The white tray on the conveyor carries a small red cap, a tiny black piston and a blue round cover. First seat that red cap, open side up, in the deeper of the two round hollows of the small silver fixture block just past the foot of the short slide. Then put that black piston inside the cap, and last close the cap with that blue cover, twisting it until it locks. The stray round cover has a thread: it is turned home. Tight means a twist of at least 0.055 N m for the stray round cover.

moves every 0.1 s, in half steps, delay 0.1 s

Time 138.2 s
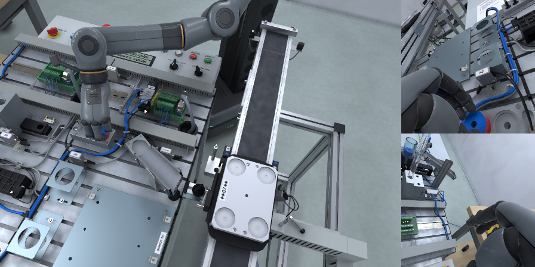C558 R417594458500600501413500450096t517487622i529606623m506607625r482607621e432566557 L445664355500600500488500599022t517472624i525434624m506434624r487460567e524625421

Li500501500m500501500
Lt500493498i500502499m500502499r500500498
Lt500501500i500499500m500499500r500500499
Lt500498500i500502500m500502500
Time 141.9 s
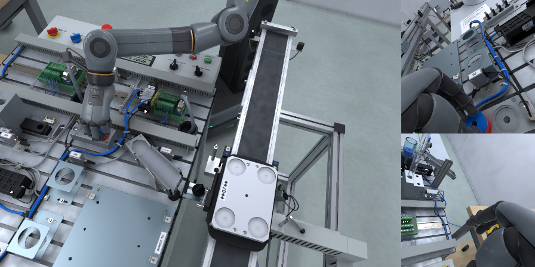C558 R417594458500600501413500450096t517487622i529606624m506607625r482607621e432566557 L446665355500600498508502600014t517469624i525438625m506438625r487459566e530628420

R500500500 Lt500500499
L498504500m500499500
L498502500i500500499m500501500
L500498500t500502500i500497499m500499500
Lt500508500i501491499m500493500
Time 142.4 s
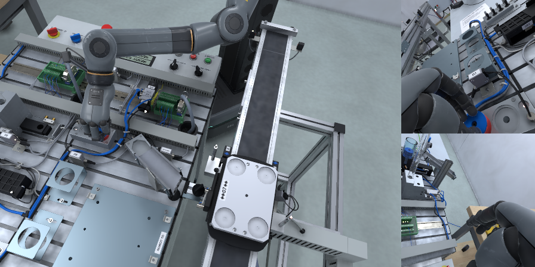C558 R417594458500600501413500450096t517487622i529606623m506607625r482607621e432566558 L446665355500600498507502600016t517469623i525438625m506436625r487459566e530627420

L500498500t500513500i501486500m500487499
Lt500512501i501488501m500488500
Lt500508500m500493500
hold
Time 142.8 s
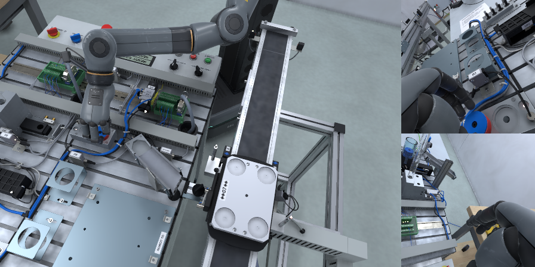C558 R417594458500600501413500450096t517487622i529606624m506607625r482607621e432566558 L446665355500600499508501600038t517480623i526426624m506425624r487459566e530627420

hold
hold
L500500500
L500502500502494500500
R500500500 L500504500502490500500
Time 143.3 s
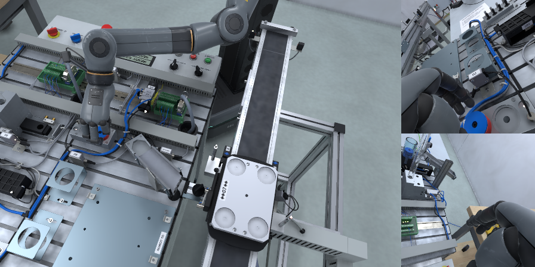C558 R417594458500600501413500450096t517487622i529606623m506607625r482607621e432566557 L446665355500600499507501600044t517484623i526423625m506423624r487459566e530627420

L498506500502488500500
L499508502501490498500
L500506502502492500500
L502504500
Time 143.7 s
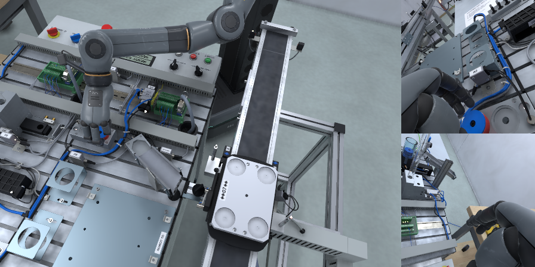C558 R416595458500600501413500450096t517487622i529606624m506607625r482607621e432566557 L446666355500600500500500600044t517484623i526423625m506423624r487459566e527627421

L502504500500498500500
L500502500
hold
hold
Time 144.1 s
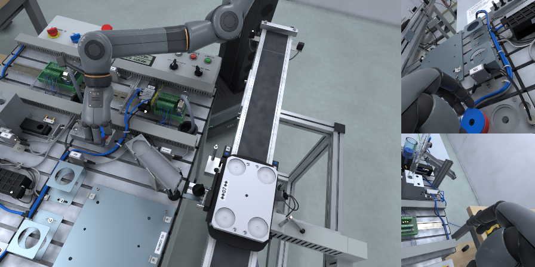C558 R417594458500600501413500450096t517487622i529606624m506607625r482607621e432566557 L446667355501600501497499600044t517484623i526423625m506423624r487459566e526626421

L500498500t500498500i500501500m500501500
L500496500t500495500i500503500m500502500
Lt500498500
L500498502t500496500i499506500m500505500
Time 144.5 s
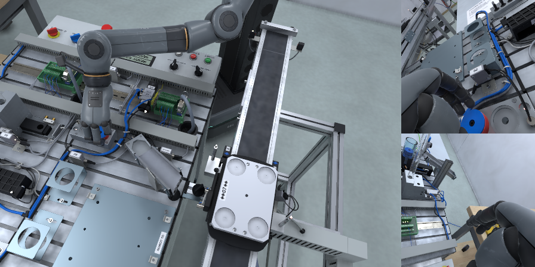C558 R417594458500600501413500450096t517487622i529606623m506607625r482607621e432566557 L446666355501600501497499600039t517480623i526426625m506425624r487459566e526626421

Lt500496500i499505500m500505500
L500500500m500505500
Lt500501500m500501500
Lt500497499i500504499m500501499
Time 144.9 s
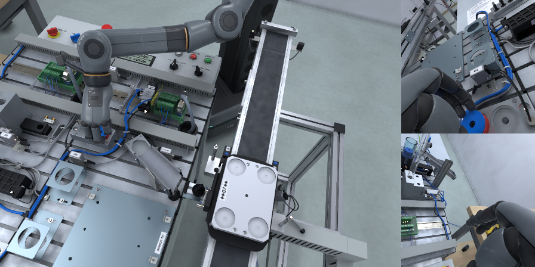C558 R417594458500600501413500450096t517487622i529606624m506607625r482607621e432566557 L446666355501600501497499600033t517478623i526429625m506429625r487459566e526626421

Lt500495499m500501499r500500498
Lt500493499i500504499m500503499r500500497
Lm500502500
Li500504499r500500497
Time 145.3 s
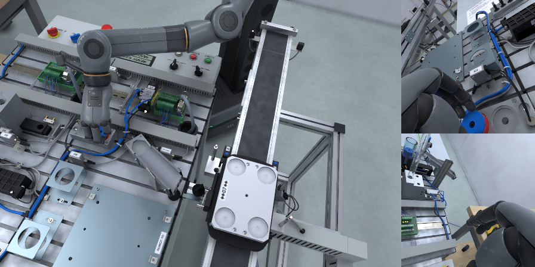C558 R417594458500600501413500450096t517487622i529606624m506607625r482607621e432566557 L446666355500600501497499600030t517477623i526431625m506430624r487459564e526626421

hold
Lm500502500r500499498
Li500504500
hold
L500504500
Lt500495499i500505499m500503499r500500499
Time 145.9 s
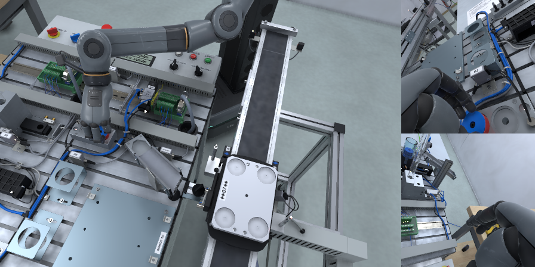C558 R417594458500600501413500450096t517487622i529606623m506607625r482607621e432566557 L446666355500600501497499600027t517475623i525432625m506431624r487458561e526626421

L500506500
L500506500502508500500
L500506500502516500500t501496500r500500498
L502506500500518500500
L500506502500518500500t500498500i500503499m500501500
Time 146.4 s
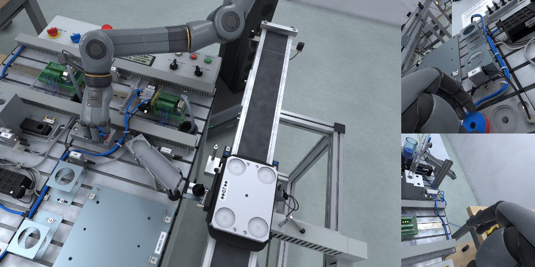C558 R417594458500600501413500450096t517487622i529606623m506607625r482607621e432566557 L446666355500600501506499600024t517473623i525434624m506433624r487458559e528627420

L500508502500520500500t499500500i500502500r500500501
L500508502500520500500t499502500i500501500m500499500
L502506500500520498500r500500503
L500506500501520498500t499503501i500501500r500501503
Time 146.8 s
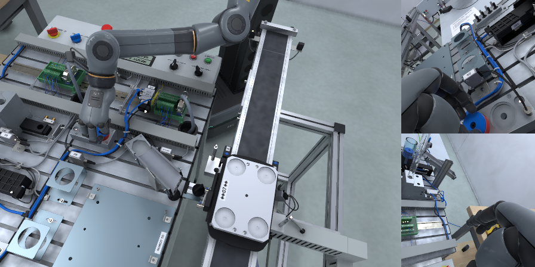C558 R417594458500600501413500450096t517487622i529606623m506607625r482607621e432566557 L446666355500600500520499598023t518473623i525434624m506432624r487459560e532628419

L500506502502520500500t499502501i500497500r500501503
L502506501500518500500
L502506500500518500500r500500502
L502506500500520500500
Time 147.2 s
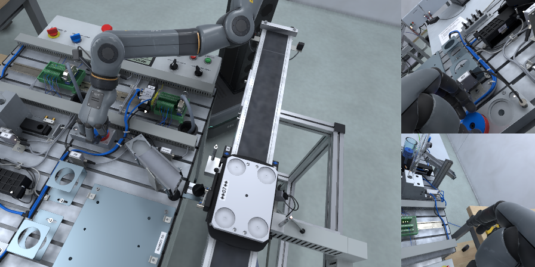C558 R417594458500600501413500450096t517487622i529606624m506607625r482607621e432566557 L445666355501600501532499595024t518472623i525432624m506431624r487460563e534628418

L502508500500520500500
L502506500500518500500r500500501
L504506499500518500500i500503500
L504506499500520500500
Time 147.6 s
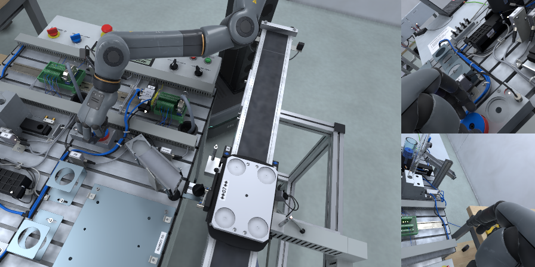C558 R417594458500600501413500450096t517487622i529606624m506607625r482607621e432566557 L445666356500600501545499590025t518473623i525432624m506431624r487459565e537628417

L504508499500520500500t499503500
L502506500500520500500i500498500
L504506499500518498500i500501500r500500501
L501506498500518498500m500501501
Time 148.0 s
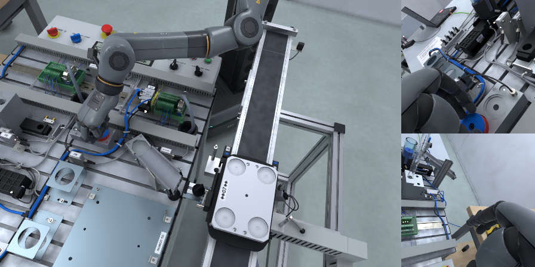C558 R417594458500600501413500450096t517487622i529606624m506607625r482607621e432566557 L445666356500600501557499582024t518473623i525433624m506431624r487459565e540628416

L501506498500520500500t499502501
L504506499500520500500
L504506499500520500500r500500499
L503506497500518500500
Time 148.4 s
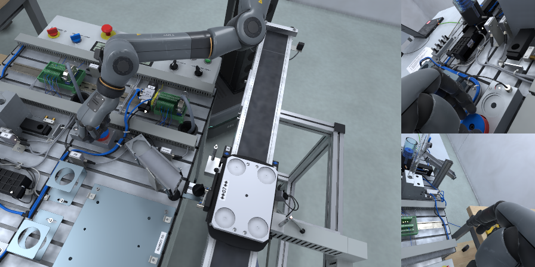C558 R417594458500600501413500450096t517487622i529606624m506607625r482607621e432566557 L445666356501600501568499573023t519473623i525435625m506432625r487459566e541627415

L503508497500518500500
L504508499500520500500
L504506499500520500500t498502500
L503506497500518498500r500500501
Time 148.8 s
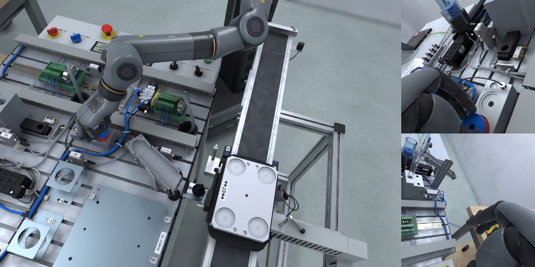C558 R417594458500600501413500450096t517487622i529606624m506607625r482607621e432566557 L445665356500600501579499562023t518473623i525435624m506432625r487459565e543626414

L503508497500518498500
L501506498500520500500
L503506497500520500500
L503506497500518500500
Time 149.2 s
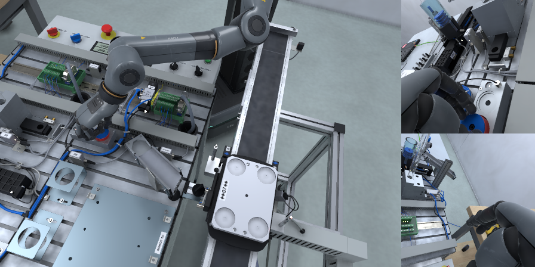C558 R417594458500600501413500450096t517487622i529606624m506607625r482607621e432566557 L445666356501600500586499552024t518474623i525435624m506432625r487459566e543625413

L503506497500518500500
L501506498500520500500
L501506498500520500500
L503506497500518500500
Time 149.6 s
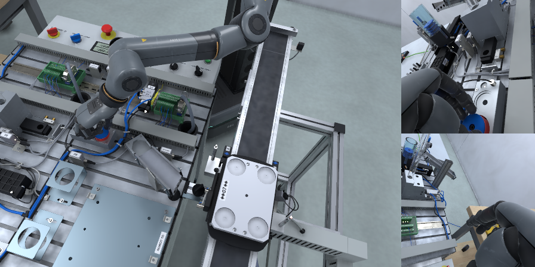C558 R417594458500600501413500450096t517487622i529606624m506607625r482607621e432566557 L445666356501600500592499539024t518474623i525435624m506432625r487459566e543623412

L503506497500518500500
L501506498500520500500
L501506498500520500500
L503506497500520500500
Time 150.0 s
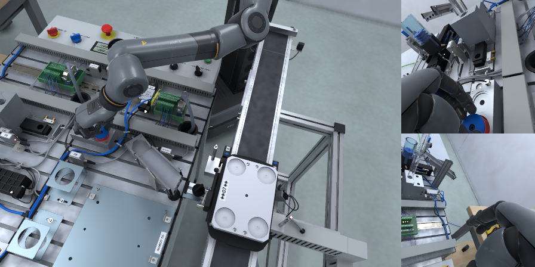C558 R417594458500600501413500450096t517487622i529606624m506607625r482607621e432566557 L445666356500600501596499526024t518474623i525435624m506432625r487459566e542622412

L503506497500520500500
L501506498500518500500
L501506496500518500500
L501506498500518500500
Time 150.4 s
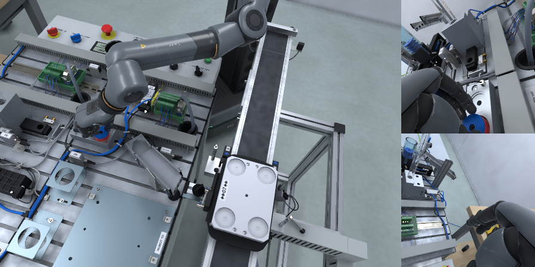C558 R417594458500600501413500450096t517487622i529606624m506607625r482607621e432566557 L445666356500600501599500513024t518474623i525435624m506432625r487459566e540620411

L501506498500512500500
hold
hold
L501500498
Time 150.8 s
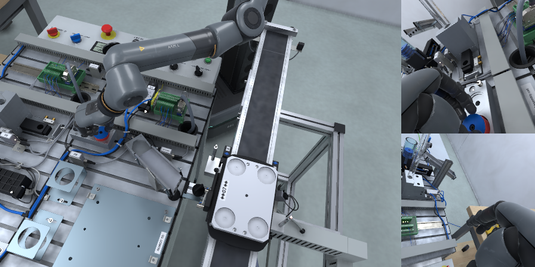C558 R417594458500600501413500450096t517487622i529606624m506607625r482607621e432566557 L445666356500600501600499506024t518474623i525435624m506432625r487459566e538618411

L501498498
L501500498500498500500i500499500m500499499
L502500500500496500500t500502500i500496500m500498499
L500498500498490500500t500505500i501492500m500495500r500500501
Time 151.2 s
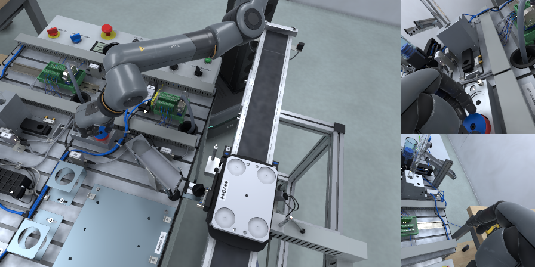C558 R416595458500600501413500450096t517487622i529606624m506607625r482607621e432566557 L446665356501600501600499508026t517475623i525434624m506432624r487459566e538618411

L500498500498486500500t500503500i500495500m500497500
L500500498500482500500t500505500i501493500m500494500
L500500498500478500500t500502500i500497500m500497500
L500500500500474500500t500505500i500495500m500495500
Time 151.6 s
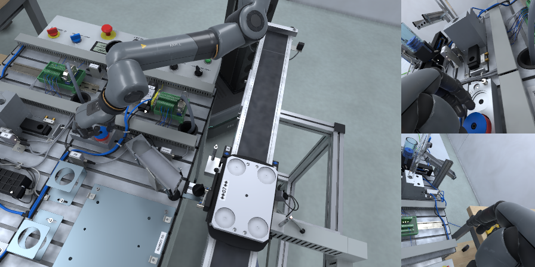C558 R417594458500600501413500450096t517487622i529606624m506607625r482607621e432566557 L446665355501600501598499521038t517480623i526426625m506426624r487459567e541620411

L502500500500470500500
L502500500500468500500
L500500500500468500500
L500500500500466500500
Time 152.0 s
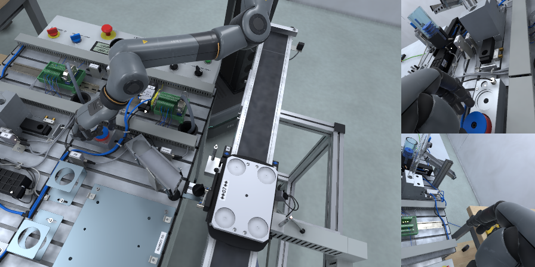C558 R417594458500600501413500450096t517487622i529606624m506607625r482607621e432566557 L446665355500600501592499540044t517483623i526423625m506423624r487459567e543622412

L500502500500464498500
L500500500500464498500
L500500500500466500500
L502502501498466500500
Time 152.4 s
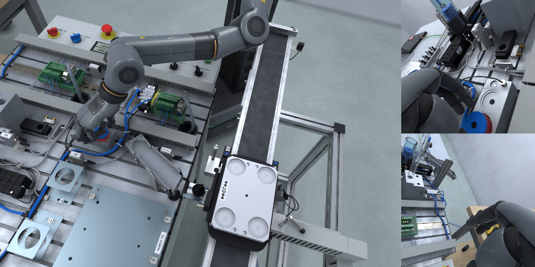C558 R416594458500600501413500450096t517487622i529606624m506607625r482607621e432566557 L446665355501600501578499563044t517483623i526423625m506423624r487459567e543625413

L502504500498466500500
L500504500500468500500
L500504500500470498500
L502504500500474498500
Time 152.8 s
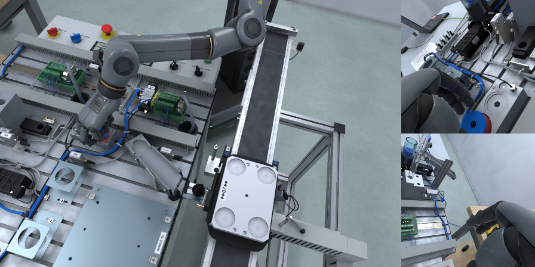C558 R417594458500600501413500450096t517487622i529606623m506607625r482607621e432566557 L446666355500600501560499580044t517483623i526423625m506423624r487459567e541627415

L500504500500476500500
L500502500500480500500
L500502500500484500500
L500502500500488500500
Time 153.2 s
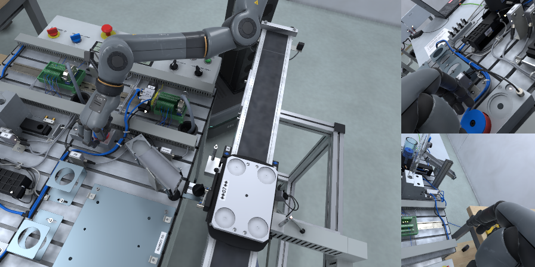C558 R417594458500600501413500450096t517487622i529606624m506607625r482607621e432566557 L446667355501600501546499589044t517483623i526423625m506423624r487459567e539628417

hold
L500500502500498498500
hold
hold
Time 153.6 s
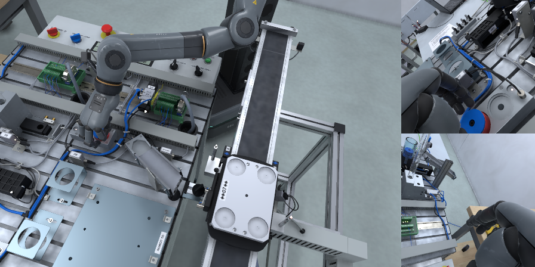C558 R417594458500600501413500450096t517487622i529606624m506607625r482607621e432566557 L446667355501600501542499591044t517483623i526423625m506423624r487459567e537629417

hold
L500498500t500497500i500501500m500501500
L498496500t500495500i500502500m500502500r500500498
Li500505500m500504500r500501500
Lt500496500m500504500
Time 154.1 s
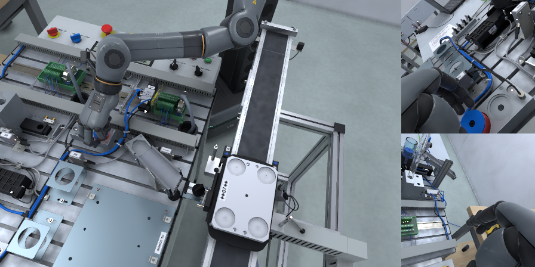C558 R417594458500600501413500450096t517487622i529606623m506607625r482607621e432566557 L446667355501600501542499591039t517480623i526424625m506424624r487459566e537628417

Lt500501500i500505500m500504500r500500501
Li500505500m500504500
Li500501500m500504500
Lt500497500m500500499
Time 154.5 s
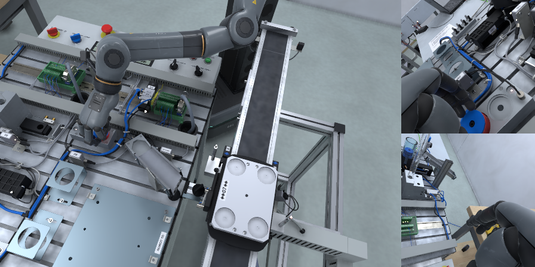C558 R417595458500600501413500450096t517487622i529606624m506607625r482607621e432566557 L446667355501600501542499591035t517481623i526430625m506429624r487460567e537628417

Lt500495500m500499500r500500497
Lt500494500i500501500
Lt500496500m500501500r500500497
Li500503500m500503500r500500497
hold
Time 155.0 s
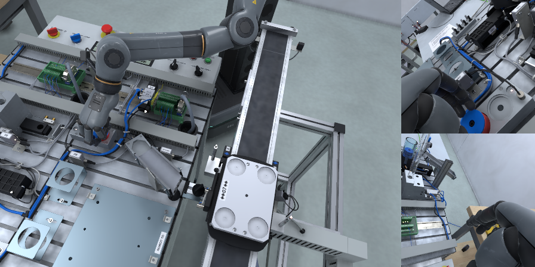C558 R417594458500600501413500450096t517487622i529606624m506607625r482607621e432566557 L446667355501600501542499591034t517478624i526429625m506428624r487460564e537628417

Lt501496499i500503499r500499498
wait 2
L500498500
Li500503500
L500496500r500500499
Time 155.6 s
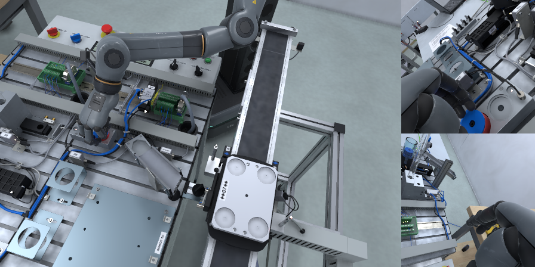C558 R417595458500600501413500450096t517487622i529606624m506607625r482607621e432566557 L446666355501600501542498591032t517478623i526430624m506429625r487459561e537628417

hold
Lt500496499m500502499
Lt500496500
Lt500496500
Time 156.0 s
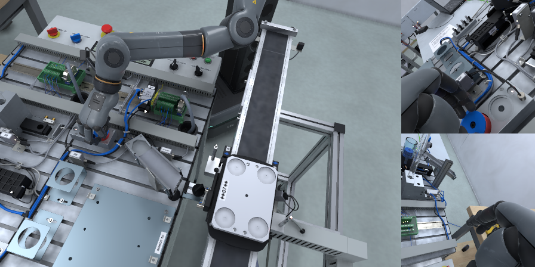C558 R417594458500600501413500450096t517487622i529606624m506607625r482607621e432566557 L446666355501600501542498591030t517477623i526431625m506430624r487459560e537628417

Lt500496500
Lt500495499i500503499m500502499
L500504500m500502500
L502506500t500496499m500502500
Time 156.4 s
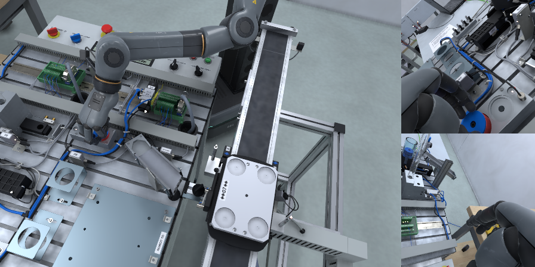C558 R417594458500600501413500450096t517487622i529606624m506607625r482607621e432566557 L446666355501600501542499591025t517474623i525432624m506432624r487459560e537628417

Lt500499500i500499500m500500501r500500502
Lt500505501i500495501m500495501r500501504
L500506500t500509501i501492501m500492501r500501505
Lt500510501i501492501r500501505
Lt500509501
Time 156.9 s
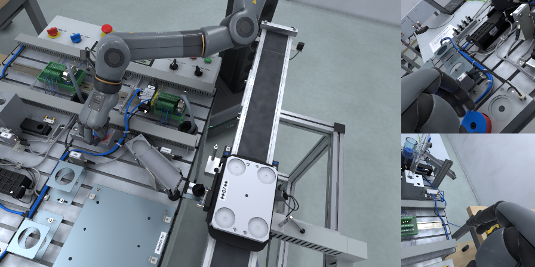C558 R417594458500600501413500450096t517487622i529606624m506607625r482607621e432566557 L446666355501600501542499591035t517478623i526426625m506426625r487460565e537628417

Lt500507500i500498500
hold
hold
Lt500499500
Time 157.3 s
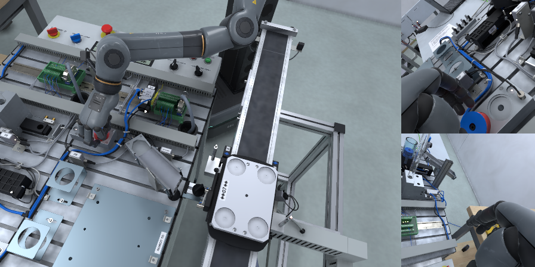C558 R417595458500600501413500450096t517487622i529606624m506607625r482607621e432566557 L446667355501600501542498591046t517486623i526423625m506424625r487460567e537628417

L499498502t500496500i500504500m500503500
Lt500490500i499506500m500506500
Lt500488500
L500498500t500494500i499506500m500506500
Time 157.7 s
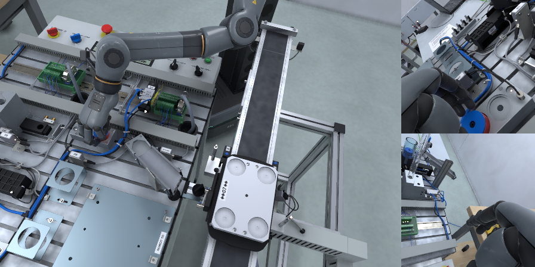C558 R417594458500600501413500450096t517487622i529606624m506607625r482607621e432566557 L446666355501600501542499591034t517479624i526428625m506428625r487460567e537628417

Lt500501500i500502500m500501500
Lt500497499i500504499m500504499r500500499
Lt501494499r500500497
Lt501492499i500504499m500504499
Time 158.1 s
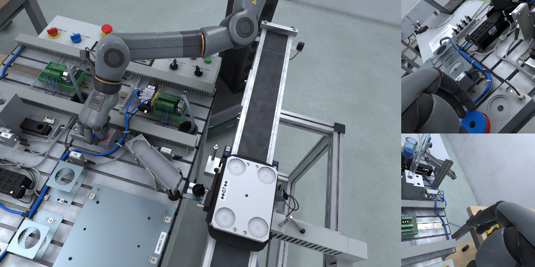C558 R417594458500600501413500450096t517487622i529606623m506607625r482607621e432566557 L446666355501600501542498591032t517479624i526431625m506430625r487460566e537628417

Lr500500497
Lr500499498
Lt500493499m500504499r500499498
Lt500495499m500503499
Lt500498500i500501500m500501500r500501500
